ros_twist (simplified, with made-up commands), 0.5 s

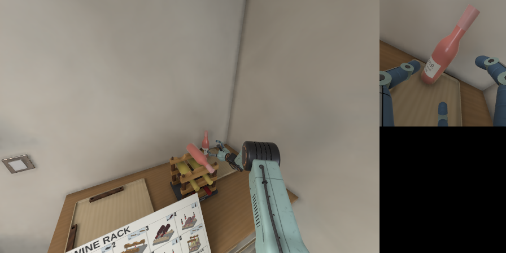R 709 -369 141, 97 0 -26, 0 -100 -1, 103, tips 0 -49 147, 56 33 147, -55 32 147. Base. Camera 50 168 743, 80 -41 -44, -45 -89 0

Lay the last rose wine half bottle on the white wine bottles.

twist: {linear: {x: 0.055, y: -0.019, z: -0.059}, angular: {x: -0.02, y: -0.05, z: 0.00}}
gripper: {position: 0.103}
thumb: {thumb_x: 0.000, thumb_y: 0.000, thumb_z: 0.000}
index: {index_x: 0.000, index_y: 0.000, index_z: 0.000}
middle: {middle_x: 0.000, middle_y: 0.000, middle_z: 0.000}
cmd_vel: {linear: {x: 0.000, y: 0.000}, angular: {z: 0.000}}
